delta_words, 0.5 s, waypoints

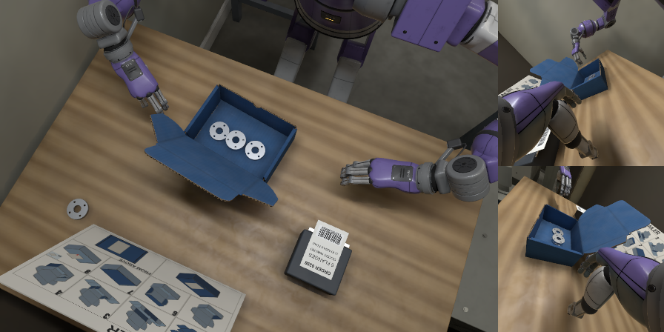R -247 892 455, 1 100 -1, 55 -2 -83, 63, tips 15 7 125, 24 86 125, 6 86 125, -10 40 66. L 267 889 243, -26 97 5, 95 26 -19, 89, tips 15 5 124, 21 -99 125, 4 -99 125, -13 -99 122. Base. Camera 1792, -1 96 29, 100 1 0

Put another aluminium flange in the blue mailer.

R left 137 down 27 near 151 tipaway 1 cw 33 close 1t500500500i500499500m500500500r500500500 L right 0 close 1t500500500i500501500m500500500r500500500 B500500500
